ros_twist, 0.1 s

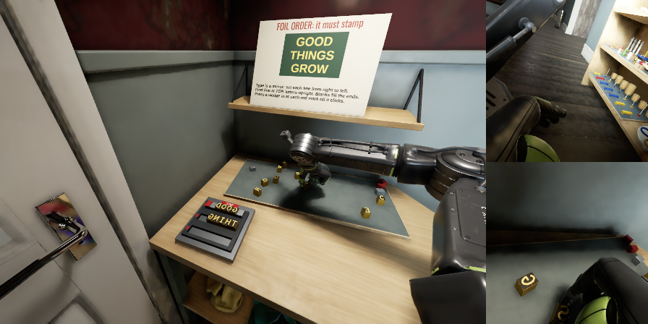R 492 -488 886, 21 1 -98, 1 -100 -1, 9, tips 15 29 124, 15 62 125, 7 43 69, -10 40 61, -21 39 55. L -62 380 401, -65 52 -56, 66 75 -7, 96, tips 15 12 123, 21 -106 124, 4 -106 125, -13 -107 122, -28 -104 102. Base. Head -26 31. Camera 101 -41 1298, 77 -38 -51, -44 -90 0

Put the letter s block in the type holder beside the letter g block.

right_twist: {linear: {x: 0.007, y: -0.003, z: 0.013}, angular: {x: 0.00, y: 0.00, z: 0.00}}
right_gripper: {position: 0.000}
right_thumb: {thumb_x: 0.000, thumb_y: -0.011, thumb_z: 0.000}
right_index: {index_x: 0.000, index_y: 0.000, index_z: 0.000}
right_middle: {middle_x: 0.000, middle_y: 0.000, middle_z: -0.010}
right_ring: {ring_x: 0.001, ring_y: -0.002, ring_z: -0.009}
right_little: {little_x: -0.006, little_y: 0.003, little_z: -0.015}
left_twist: {linear: {x: 0.000, y: 0.000, z: 0.000}, angular: {x: 0.00, y: 0.00, z: 0.00}}
left_gripper: {position: 0.096}
left_thumb: {thumb_x: 0.000, thumb_y: 0.000, thumb_z: 0.000}
left_index: {index_x: 0.000, index_y: 0.000, index_z: 0.000}
left_middle: {middle_x: 0.000, middle_y: 0.000, middle_z: 0.000}
left_ring: {ring_x: 0.000, ring_y: 0.000, ring_z: 0.000}
left_little: {little_x: 0.000, little_y: 0.000, little_z: 0.000}
cmd_vel: {linear: {x: 0.000, y: 0.000}, angular: {z: 0.00}}
head: {pan: 0.00, tilt: 0.00}
